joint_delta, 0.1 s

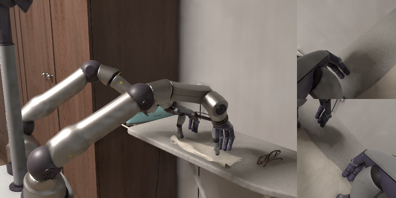R joints -1 52 53 0 44 -36, 709 -243 896, 0 -1 -100, 85 52 -1, 40, tips 16 23 137, 25 79 138, 5 80 138, -14 80 134. L joints -28 57 81 -86 38 97, 700 -30 902, 16 2 -99, -98 -12 -16, 59, tips 16 -14 137, 26 -89 138, 6 -90 138, -15 -90 134. Camera -211 -1342 1488, 46 85 -26, 88 -48 -1

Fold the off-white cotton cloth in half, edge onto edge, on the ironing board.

R501502501500498500503t501498501i500503500m500502500r500502500 L502502504488499511501t500501500i500500500m500500500r500500500
